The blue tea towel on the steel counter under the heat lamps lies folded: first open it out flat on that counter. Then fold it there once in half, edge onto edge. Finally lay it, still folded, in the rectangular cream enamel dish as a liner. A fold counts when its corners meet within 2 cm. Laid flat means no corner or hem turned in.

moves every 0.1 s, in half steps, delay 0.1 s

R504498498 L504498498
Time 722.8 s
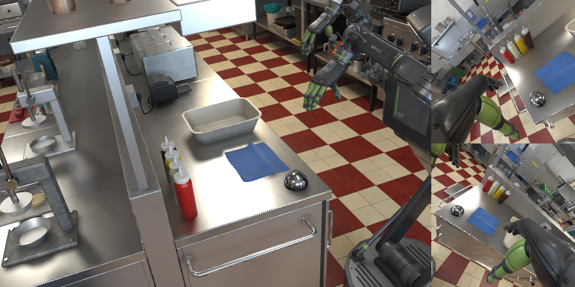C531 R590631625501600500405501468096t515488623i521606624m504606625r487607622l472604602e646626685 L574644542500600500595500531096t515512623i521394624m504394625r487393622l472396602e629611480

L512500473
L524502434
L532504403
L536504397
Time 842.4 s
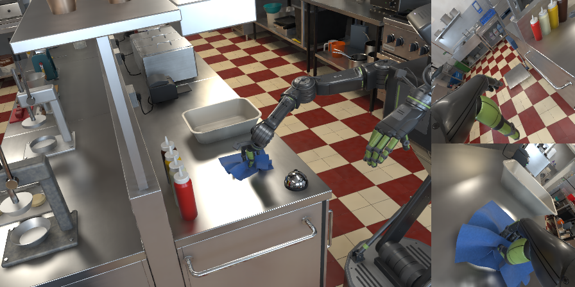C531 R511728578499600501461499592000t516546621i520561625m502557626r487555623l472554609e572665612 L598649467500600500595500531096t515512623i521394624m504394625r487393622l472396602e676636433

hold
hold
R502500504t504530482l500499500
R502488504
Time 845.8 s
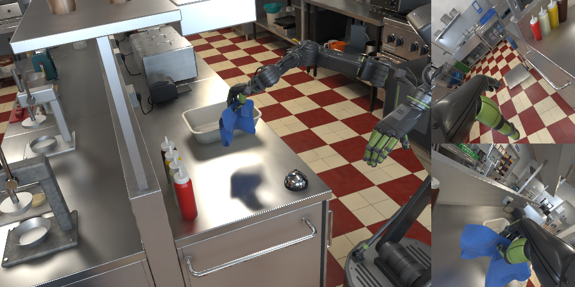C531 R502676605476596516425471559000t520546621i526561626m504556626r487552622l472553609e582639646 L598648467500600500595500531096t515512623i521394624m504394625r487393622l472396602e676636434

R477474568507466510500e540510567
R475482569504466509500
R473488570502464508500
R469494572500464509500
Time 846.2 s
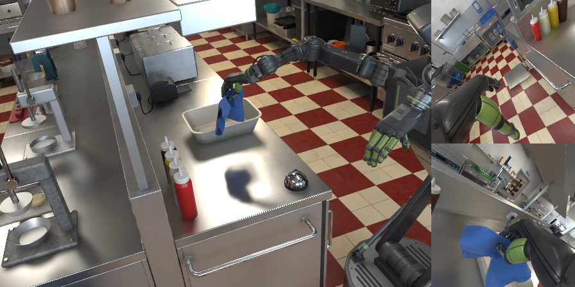C531 R495669621464592514414462533000t520546621i526561626m504556626r487552622l472553609e590641661 L598648467500600500595500531096t515512623i521394624m504394625r487393622l472396602e676636434

R467498572500464509500
R467498572500464509500
R467498572500464509500
R470498569499466507500
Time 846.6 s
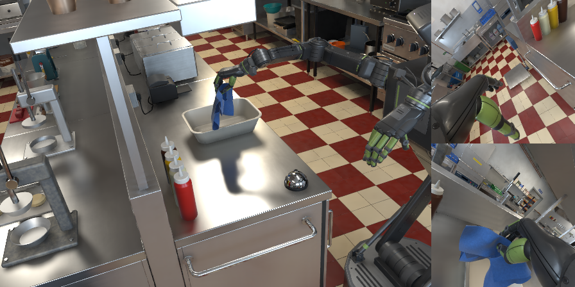C531 R488669636457590503410457509000t520547621i526561626m504556626r487552622l472553609e598646671 L598648468500600500595500531096t515512623i521394624m504394625r487393622l472396602e676636434

R470498564499468507500
R472500559500470509500
R475504551502470508500
R479512545502472508500
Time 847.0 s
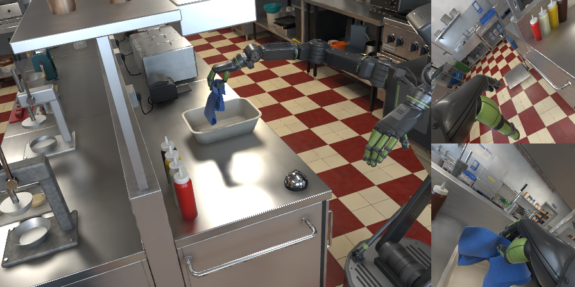C531 R481669649454588493412453490000t520547621i526561626m504556626r487552622l472553609e598649672 L598648468500600500595500531096t515512623i521394624m504394625r487393622l472396602e676636434

R480524538500478509500
R480536533499482507500
R483542525499484507500
R487542519499486507500
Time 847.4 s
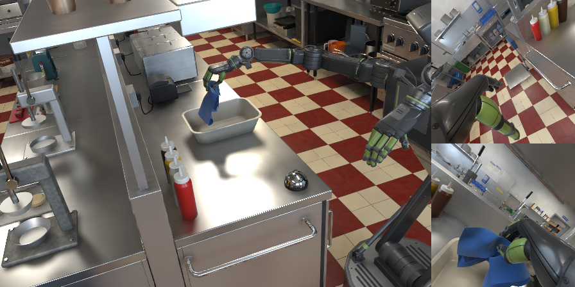C531 R475675659451585483419448474000t521547621i526561626m504556626r487552622l472553609e592655666 L598648468500600500595500531096t515512623i521394624m504394625r487393622l472396602e676636434

R494528511500492504500
hold
hold
hold
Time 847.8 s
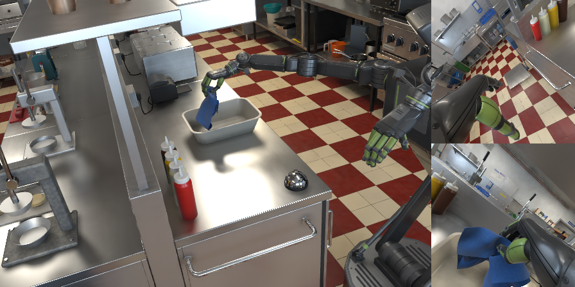C531 R472681662450584479422445469000t521547621i526561626m504556626r487552622l472553609e586658658 L598649468500600500595500531096t515512623i521394624m504394625r487393622l472396602e676636434

hold
hold
R503496497
R504496494
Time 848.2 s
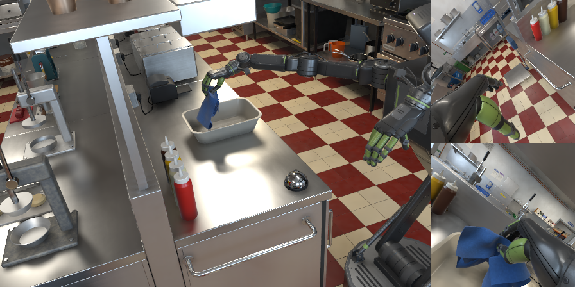C531 R473681662449584479422445469000t521547621i526561626m504556626r487552622l472553609e586658658 L598648468500600500595500531096t515512623i521394624m504394625r487393622l472396602e676636434

R505496496501498502500
R505496497
hold
hold
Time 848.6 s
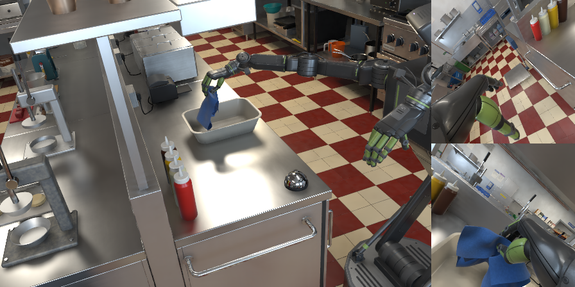C531 R473681661449584479423445468000t521547621i526561626m504556626r487552622l472553609e586658659 L598648468500600500595500531096t515512623i521394624m504394625r487393622l472396602e676636434

hold
hold
hold
hold
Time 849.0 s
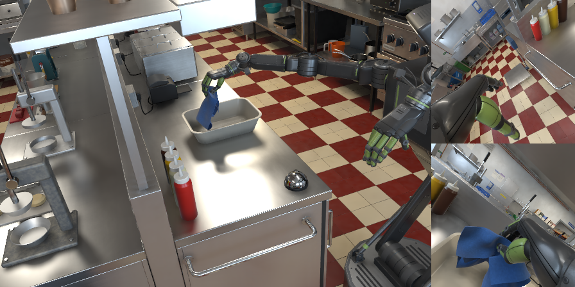C531 R473681661449584479423445468000t521547621i526561626m504556626r487552622l472553609e586659659 L598648468500600500595500531096t515512623i521394624m504394625r487393622l472396602e676636434

hold
hold
R495504489506498513500
R485512478513496527500
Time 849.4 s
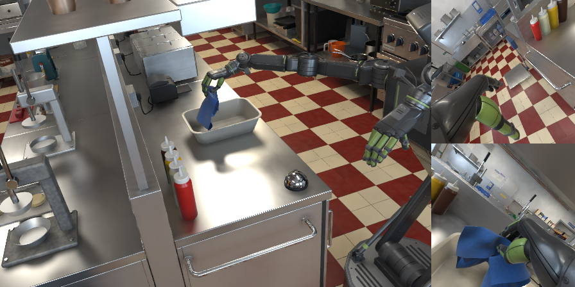C531 R473681661449584479423445468000t521547621i526561626m504556626r487552622l472553609e586659659 L598648468500600500595500531096t515512623i521394624m504394625r487393622l472396602e676636434

R485516476515496533500
R488518479514496531500
R491524486509498520500
R495530489505498511500
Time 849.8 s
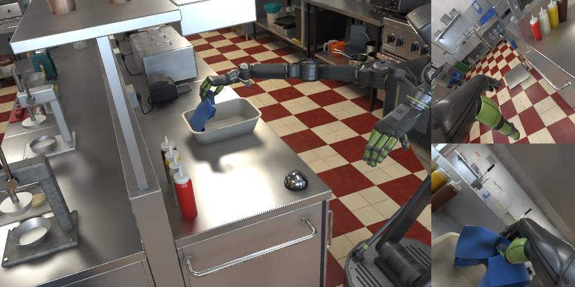C531 R468685657433573485436434461000t521547621i526561626m504556626r487552622l472553609e588666661 L598648468500600500595500531096t515512623i521394624m504394625r487393622l472396602e676636434

R501534493e493530485
R506536495
R513536500501500497500
R519530502499498494500
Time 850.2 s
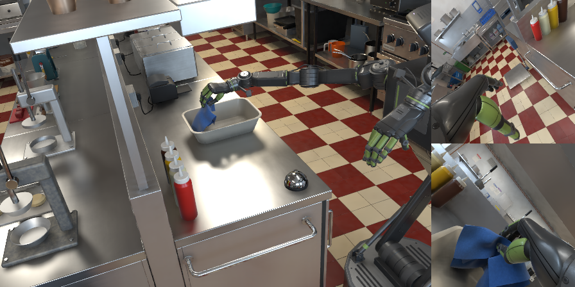C531 R468694656430570486440432459000t521547621i526561626m504556626r487552622l472553609e588673659 L598649467500600500595500531096t515512623i521394624m504394625r487393622l472396602e676636434

R526526508498498492500
R530522508499498487500
R535520508500496487500
R537520509498496486500
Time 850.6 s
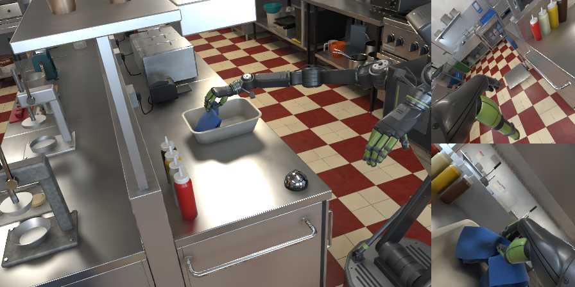C531 R472699658435574485436435458000t521547621i526561626m504556626r487552622l472553609e591675663 L598648468500600500595500531096t515512623i521394624m504394625r487393622l472396602e676636434

R537520509497496484500
R537520509498496481500
R538518511499498478500
R539518513499498478500
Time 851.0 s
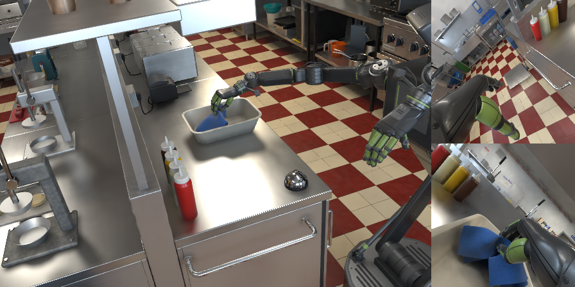C531 R481706660447583482429444457000t521547621i526561626m504556626r487552622l472553609e596674668 L598648468500600500595500531096t515512623i521394624m504394625r487393622l472396602e676636434

R540516515497496479500
R537518514498496477500
R535518514502496477500
R535520513509496476500
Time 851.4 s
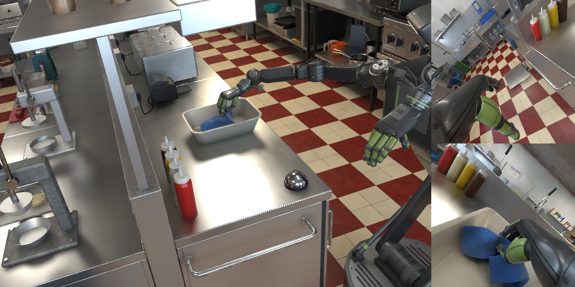C531 R489711663462590480421457456000t521547621i526561626m504556626r487552622l472553609e599671672 L598648468500600500595500531096t515512623i521394624m504394625r487393622l472396602e676636434

R534518511511498475500
R531516510511498477500
R519508509508498485500
hold
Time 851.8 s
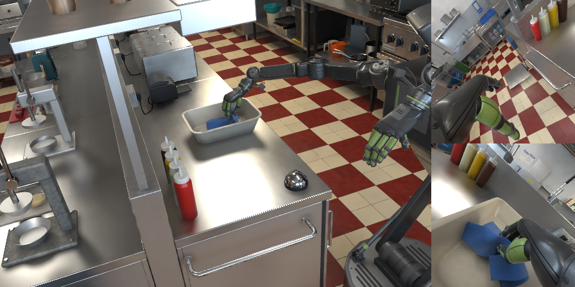C531 R496715667478597487416474452000t521547621i526561626m504556626r487552622l472553609e599669673 L598648468500600500595500531096t515512623i521394624m504394625r487393622l472396602e676636434

hold
hold
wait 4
R512486501506496493500
R520476504510490484500
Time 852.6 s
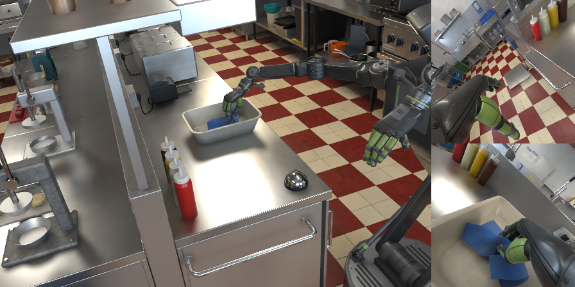C531 R496715667479597487416475451000t521547621i526561626m504556626r487552622l472553609e599669672 L598648468500600500595500531096t515512623i521394624m504394625r487393622l472396602e676636434

R523472507511488482500
R523472507511488482500
R523474507513488481500
R522474505512488483500
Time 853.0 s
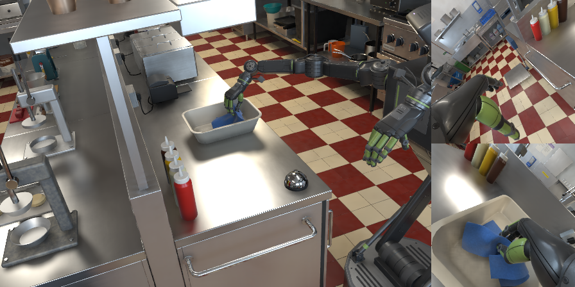C531 R501711669491599494418490443000t521547621i526561626m504556626r487552622l472553609e596665670 L598648468500600500595500531096t515512623i521394624m504394625r487393622l472396602e676636434

R514482502507492490500
hold
R504496498
hold
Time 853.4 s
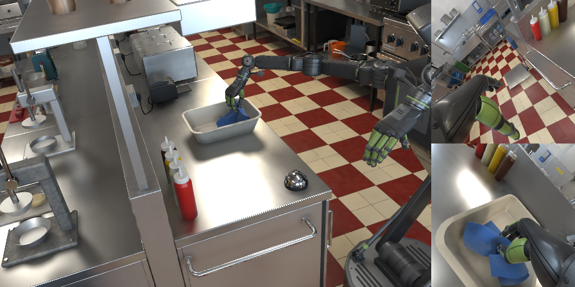C531 R503708670499600499421499438000t521547621i526561626m504556626r487552622l472553609e593662667 L598648468500600500595500531096t515512623i521394624m504394625r487393622l472396602e676636434

hold
hold
hold
hold
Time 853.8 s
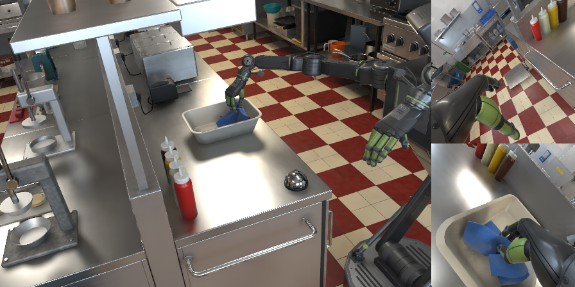C531 R503708670499600499421499438000t521547621i526561626m504556626r487552622l472553609e593662667 L598648468500600500595500531096t515512623i521394624m504394625r487393622l472396602e676636434

hold
hold
hold
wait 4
R501504497500502500500
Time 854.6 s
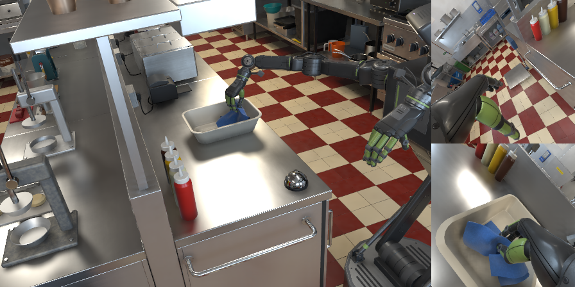C531 R503708670499600499421499438000t521547621i526561626m504556626r487552622l472553609e593662667 L598648468500600500595500531096t515512623i521394624m504394625r487393622l472396602e676636434

R498512496502504499500
R496516495500506500500
R495516498500506500500
R495514498500508500500
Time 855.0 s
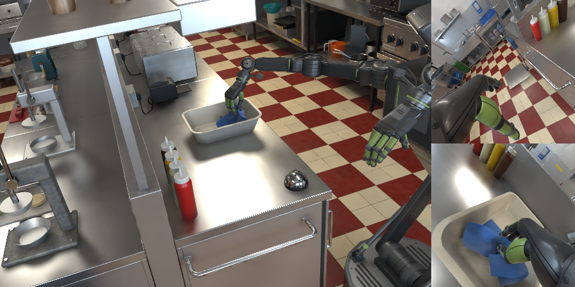C531 R502711670500600499419499441000t521547621i526561626m504556626r487552622l472553609e592663667 L598648468500600500595500531096t515512623i521394624m504394625r487393622l472396602e676636434

R493512494500510500500
R493512494500510500500
R491514495501510502500
R492514497501512502500
